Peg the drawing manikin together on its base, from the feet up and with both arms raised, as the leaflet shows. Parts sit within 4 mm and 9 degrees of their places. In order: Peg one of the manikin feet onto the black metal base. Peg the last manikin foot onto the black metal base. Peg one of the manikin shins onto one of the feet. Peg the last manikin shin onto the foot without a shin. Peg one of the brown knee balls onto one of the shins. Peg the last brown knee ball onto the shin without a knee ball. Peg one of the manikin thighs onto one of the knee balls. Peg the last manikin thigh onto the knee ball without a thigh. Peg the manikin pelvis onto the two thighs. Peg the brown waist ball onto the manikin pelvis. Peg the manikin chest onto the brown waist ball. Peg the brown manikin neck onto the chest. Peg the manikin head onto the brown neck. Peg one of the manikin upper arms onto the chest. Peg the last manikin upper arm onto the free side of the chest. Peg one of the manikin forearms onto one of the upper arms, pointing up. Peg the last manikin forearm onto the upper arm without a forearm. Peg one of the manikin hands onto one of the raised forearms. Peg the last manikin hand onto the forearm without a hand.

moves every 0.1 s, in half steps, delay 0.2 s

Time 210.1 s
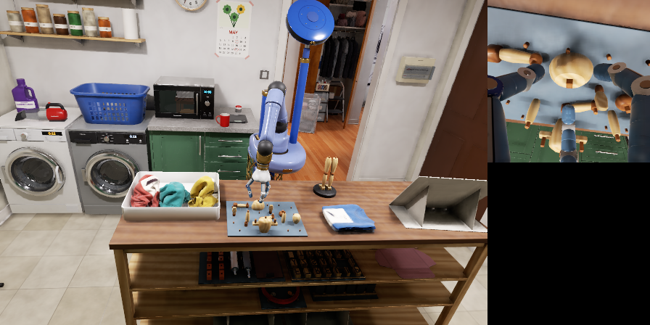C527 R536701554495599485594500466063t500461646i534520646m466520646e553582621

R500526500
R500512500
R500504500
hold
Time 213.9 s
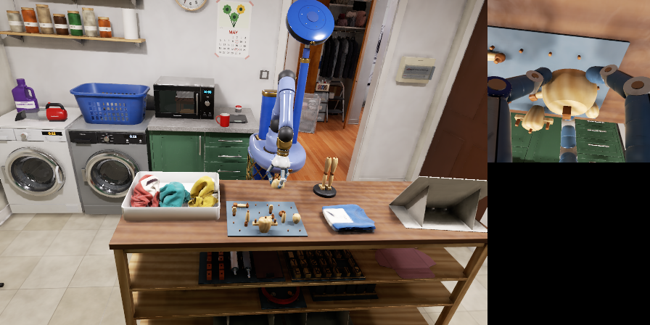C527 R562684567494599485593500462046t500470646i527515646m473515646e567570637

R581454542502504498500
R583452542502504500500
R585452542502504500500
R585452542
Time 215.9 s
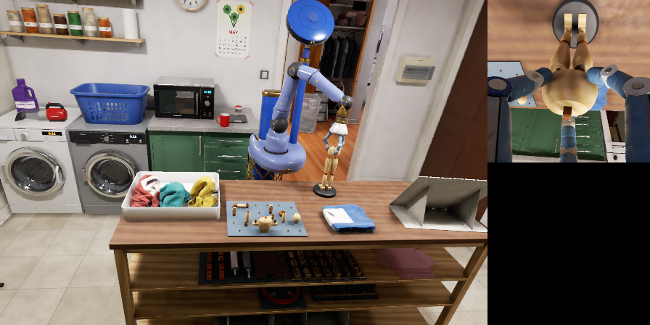C527 R636653603492599487587501451046t500470646i527516646m472515646e582562661

R500500500m512496496
hold
hold
R498498500
R498500500
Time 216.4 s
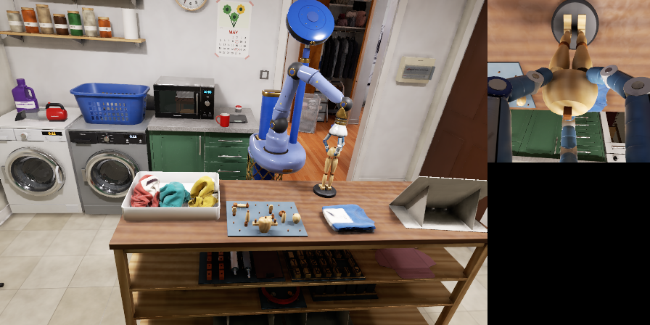C527 R636654603492599487587500451046t500471646i527516646m472516646e583562660

R496506497500498500500
R496508497
R498508500
R500508500
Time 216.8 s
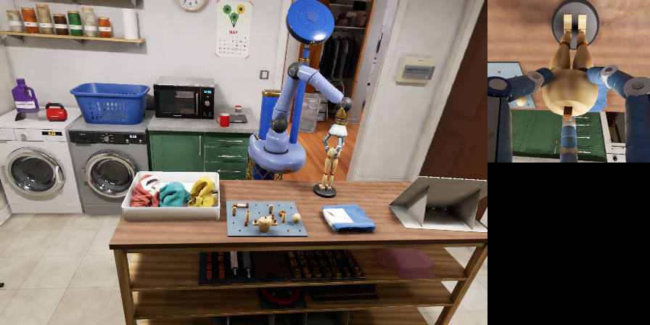C527 R635654603492599487587500451046t500471646i527516646m473516646e583562660

R500510500
R498508500
R498504500
hold
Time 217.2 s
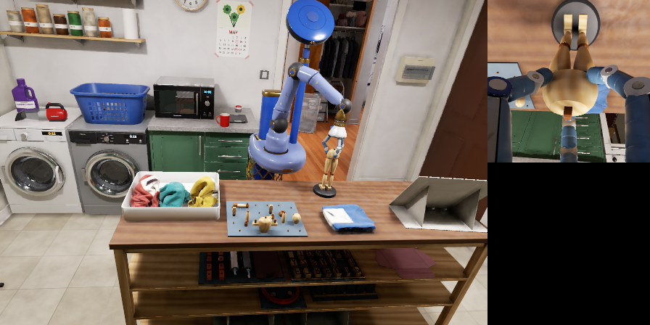C527 R635656603493599487588500452046t500471646i527516646m473516646e583562660

hold
R502504500
R502508500t500503499i493498498m509496497
R502506498t500501500i497499500m503499500
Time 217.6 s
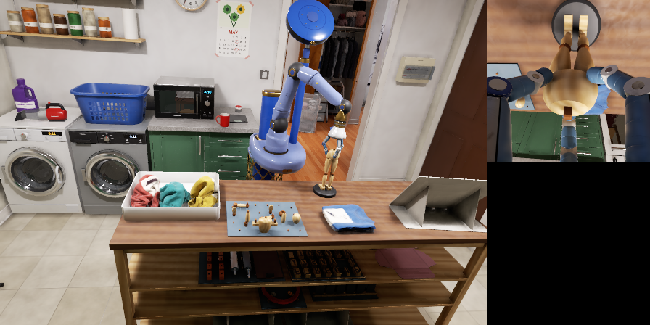C527 R635657603493599487588500452046t500471646i527516646m473516646e583562659

R500502500t500499500i501500500m499500500
Rt500499500i501501500m499501500
Rt500498500i502501500m499501500
Rt500497500i502502500m499501500
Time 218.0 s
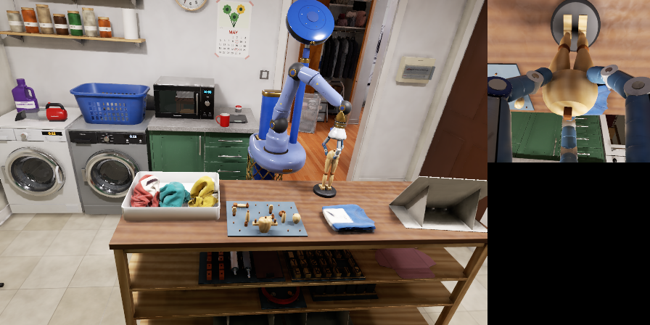C527 R635658603493599487588500452047t500470646i528516647m471517647e583563659

Rt500494500i504503500m496502500
hold
Rt500496500m498501500
hold
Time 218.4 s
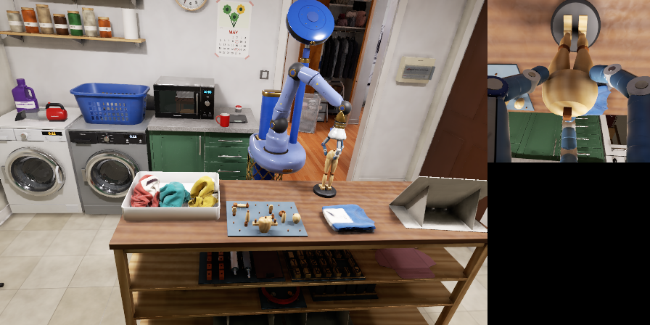C527 R635658603493599487588500452055t500465646i531518647m469518647e583563659

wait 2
R500484500
R500466500
R500444502500502500500
R496426499500504500500
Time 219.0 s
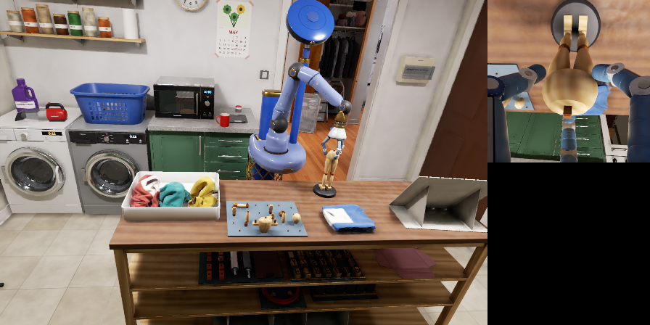C527 R635657603493599487588500452059t500462646i533519647m467519647e583562659

R489422492502508498500
R480430481502512498500t500502500i498498500m503498500
R467462465502514498500t500504500i496497500m505497500
R452500453502514498500t500504500
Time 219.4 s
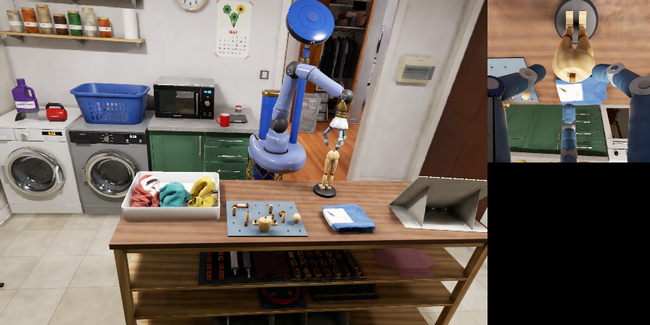C527 R634642602493599487586500449059t500462646i533519647m467519647e580561664

R443528447502514498500t500500501i499500500m501499500
R441546449503516496500t500504499i495497498m505497498
R441556447501516496500t500502500i498499500m501500500
R439556445500516498500t500503499i497498499m503498499
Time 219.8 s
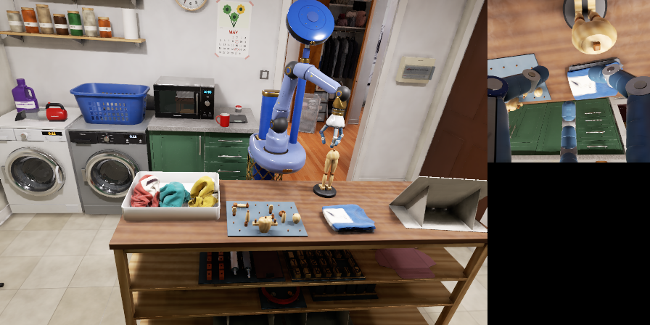C527 R624640593494599490580499440051t500466646i529517647m472516647e579561662

R439554445502518498500t500505499i494497499m506496499
R439556443503518496500t500500501i501500501m499501501
R439558443501516496500t500499501i502501501
R439558443500516498500
